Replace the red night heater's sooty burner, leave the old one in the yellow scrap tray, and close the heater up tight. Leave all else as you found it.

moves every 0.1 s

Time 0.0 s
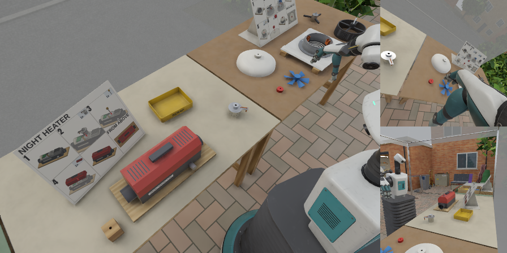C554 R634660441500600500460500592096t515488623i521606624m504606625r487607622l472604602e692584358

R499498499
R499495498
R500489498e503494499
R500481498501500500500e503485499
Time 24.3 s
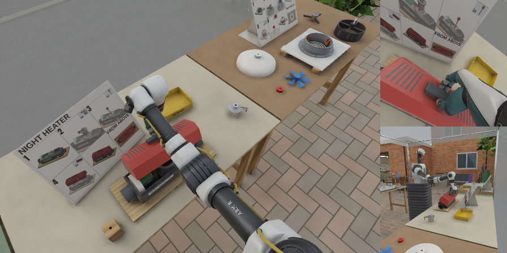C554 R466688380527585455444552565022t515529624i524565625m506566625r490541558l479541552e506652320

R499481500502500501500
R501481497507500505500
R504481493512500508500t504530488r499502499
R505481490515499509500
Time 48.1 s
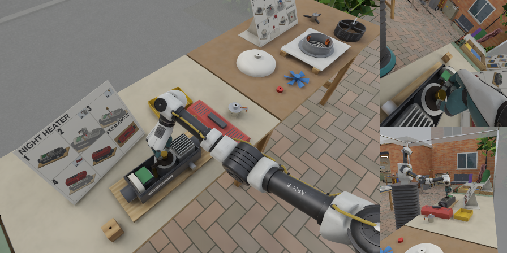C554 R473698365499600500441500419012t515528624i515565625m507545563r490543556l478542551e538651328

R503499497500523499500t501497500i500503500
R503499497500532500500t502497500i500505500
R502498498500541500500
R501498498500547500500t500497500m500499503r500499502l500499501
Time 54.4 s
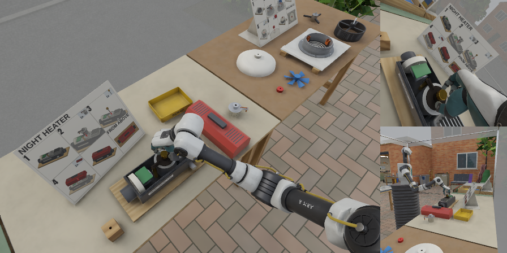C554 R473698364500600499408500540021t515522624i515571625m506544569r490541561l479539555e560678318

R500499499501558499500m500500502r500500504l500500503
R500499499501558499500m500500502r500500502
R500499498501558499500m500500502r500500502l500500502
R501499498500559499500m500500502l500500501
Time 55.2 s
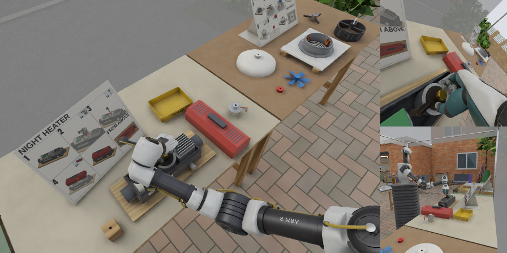C554 R473699364499600499543501590021t515522625i515572626m506544573r490540566l479539559e529668299

R501497498500538499500
R501497498500526499500t500507500i500494500
R501497498500512500500t500506500i500494500
Rt501502499i500498499
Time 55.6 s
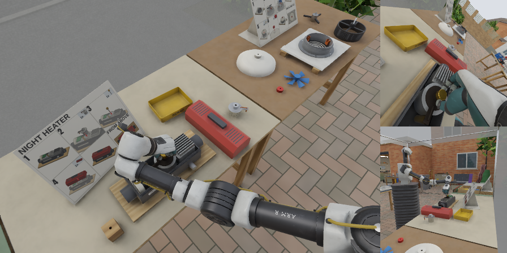C554 R473698364500600500574500567012t514528625i515567626m506543574r490540566l479539559e520656301

Rt501509497i501491497m500500498r500500499l500500499
R501499498500496500500t502517495i502484495m500500497r500500497l501500497
R501498499501489500500t502521493i503480494
R501497499500478500500i503481494m500500497r500500497
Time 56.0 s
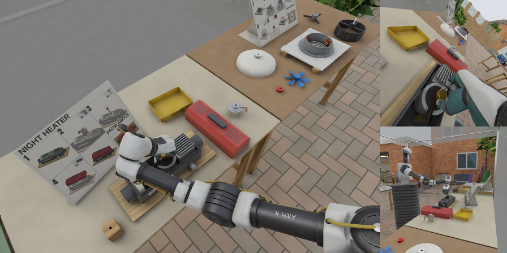C554 R473699364500600500570500572010t515529624i515566625m506543572r490540563l479539557e522658301

R501498499500465500500m500500497r500500497l500500498
R501498499500455500500i503481494m500500497l500500498
R501498499500448500500m500500497r500500497l500500498
R501498499500445500500m500500497r500500497l500501498
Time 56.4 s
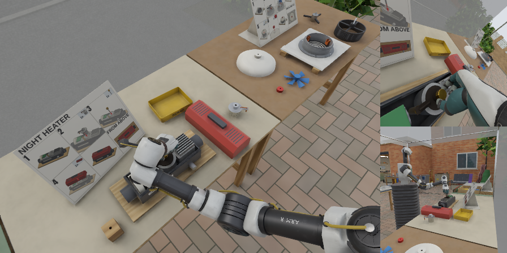C554 R473698364500600499519501598010t515530624i516566625m506544568r490540560l479539555e534673299

R501498499500442501500
R501498499500443501500m500500497r500501498l500501498
R501497499500442500500
R500498499500442500500
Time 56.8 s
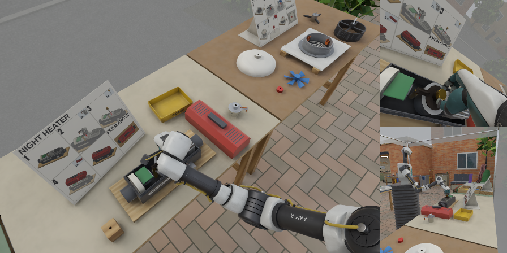C554 R473698364501600500442500581010t515530624i516566625m506544565r490541558l479541552e551681307

R500498499500442501500m500501498r499501498l500501499
R500498499499442501500
R500498499499445500500
R500498499499447500500m500501499r500502499
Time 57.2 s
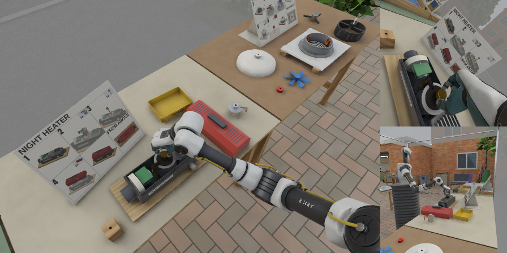C554 R473698365500600501403500523010t515530624i516566625m506545563r490542556l478542551e561675322

R500498498499449500500
R500498498499448500500
R500497498499452500500
R501497498499456500500
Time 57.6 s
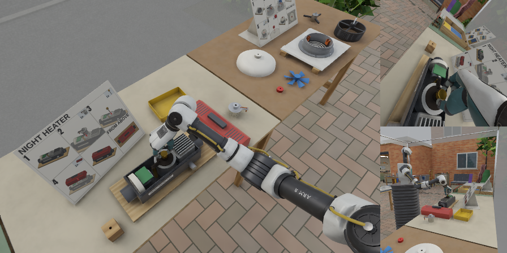C554 R473698365500600501412501453011t515530624i516566625m506545562r490543556l478542551e550662328

R501497497500467500500
R501497497500476500500
R501497497500486500500
hold
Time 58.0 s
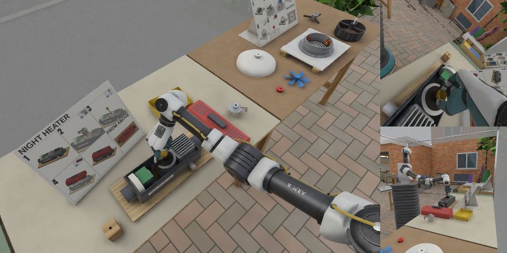C554 R473698365500600499441499420011t515529624i516565625m506545562r490543556l478542551e538651328

hold
R502497497501500500500t502518495i502483495
R501498497501501500500t501508498i501492498
R501498498501512500500t500499500i500501500
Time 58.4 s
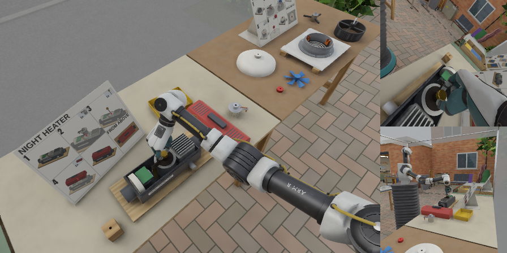C554 R473698365500600500442499419012t515529624i516565625m506545562r490543556l478542551e538651328

R502498498501523499500t500498500i500503500
R502498498500531500500t500497500i500505500
R501498498500539500500t501495500i500506500m500499504r500499502l500499502
R501499498500546500500t501495500i500504500m500499506r500498506l500499503
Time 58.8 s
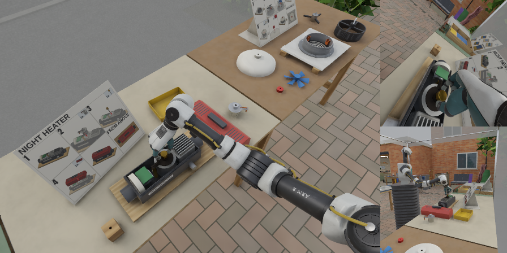C554 R473698364500600500418500442017t514525625i516569625m506545562r490543556l478542551e551663328

R501499498500550501500t500497500i499502500r500499504
R501498498500552501500t500499500m500500506r500497504l501499505
R501498498500554500500m500500505r500498504l501499504
R500498498500556500500m500499505l501499504
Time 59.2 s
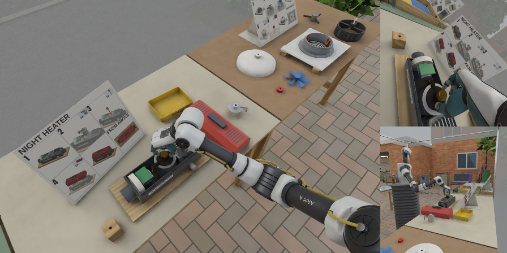C554 R473698364500600500402500518022t515521625i515572625m506544571r490540562l479540557e561675322

R500499499501558500500m500500502
R500499499501559500500m500500502r500500502
R500499499500559499500l500500501
R500498499500559499500r500501501
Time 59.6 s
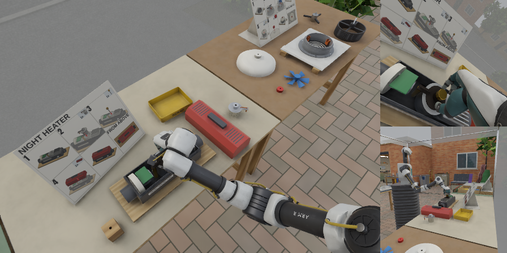C554 R473698364499600499446500584021t515521625i515572625m507544574r490539565l479539559e551681306

R500498499500559498500r500501501
R500499498501558498500
R501499498501556498500
R501499498500555499500
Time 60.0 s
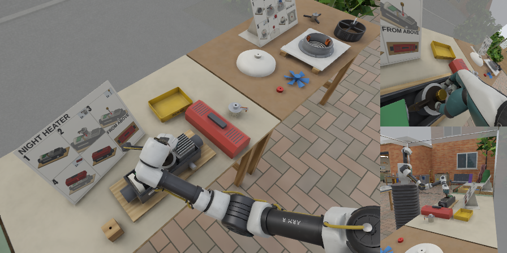C554 R473699364499600500523500597021t515521625i515572625m507544574r490540566l479539560e533673299

R501497499500549499500t500506500i500495500
R501497499500539499500
R501497498500526499500i500495500
R501497498500513500500t500505500i500495500
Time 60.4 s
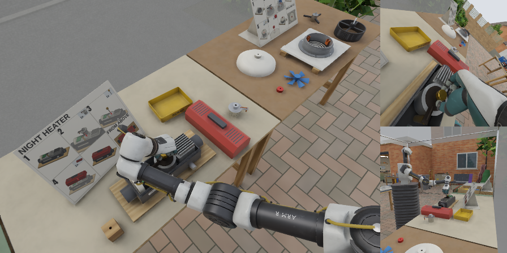C554 R473698364500600500572500569014t515526625i515567625m507544574r490540566l479539560e521657301

R501497498t501500500i500495500
Rt500503499i500497499
R501497498500495500500t501511497i501490497m500500498r500500498l500500498
R501497498500489500500t502519494i503483494m500500497r500500497
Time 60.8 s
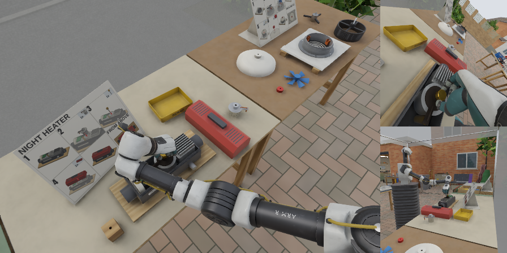C554 R473698364500600500573500568012t515527624i515566625m507544574r490540566l479539559e521657301

R500497499500478500500t502521494i503481494m500500497l501500497
R500497500500465500500t501520494i503481494m500500497r500500497
R500497500500455501500t501516496i503483495m500500497r500500497l501501498
R501498499501448501500t501518495i503481494m500500497l500500498
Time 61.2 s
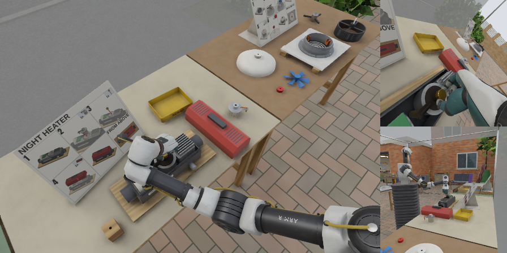C554 R473698364500600499537501593011t515529624i515565625m507544570r490540562l479540556e530669299

R500498499501444501500t502516495i503483495m500500497r500500497l500500498
R500498499500443500500t501514496i502485496m500500497l500500498
R501498499500442500500t501512496i502487496m500500497r500501497l500501498
R501498499500442500500t501508498i502491498m500500497r500501497l500501498
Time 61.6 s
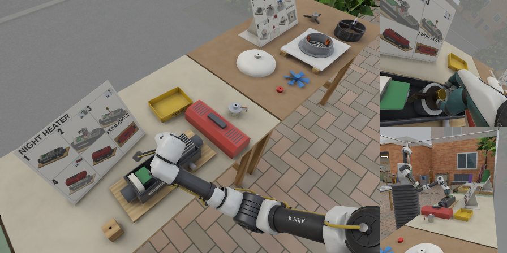C554 R473698364500600500459500591011t515529624i515565625m507544566r490540559l479540553e547680304

R500498498500442500500t501509498i502490497m500500497l500501498
R500498498500442500500t501511497i502488496m500501498r500501498
R501499497499442500500t501514497i502486496l500501499
R501498497499444501500t502516495i503484495m500501499r499502499
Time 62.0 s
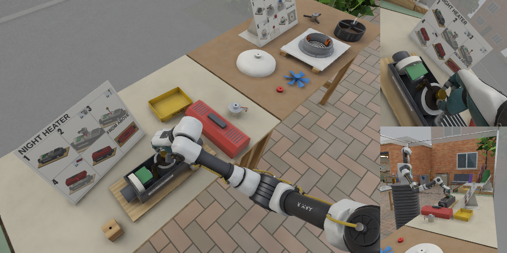C554 R473698365501600501405501532011t514529624i515566625m507545563r490542556l478541551e560677319

R501498497499446500500t502518495i503481494
R501498498499447500500t503519494i503479493
R501498498499448500500t503518494
R501498498499452500500
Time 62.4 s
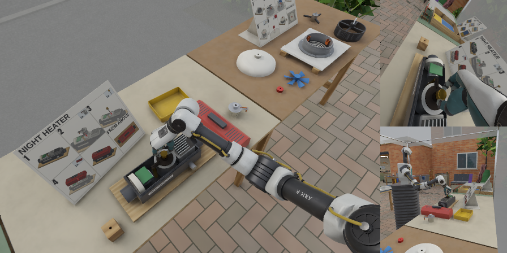C554 R473698365500600501408501460011t514530624i515566625m507545563r490543556l478542551e554666328

R501498497499457500500
R501498497499467500500t502516495i503481494
R502498497500477500500t502518495
R502497497500487500500t503519494i503481494
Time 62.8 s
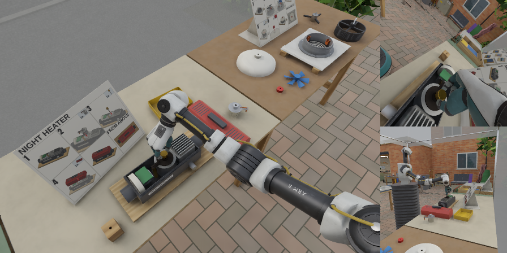C554 R473698365499600500438499422011t514529624i515565625m507545562r490543556l478542551e540652328

hold
hold
R503498497501500499500
hold
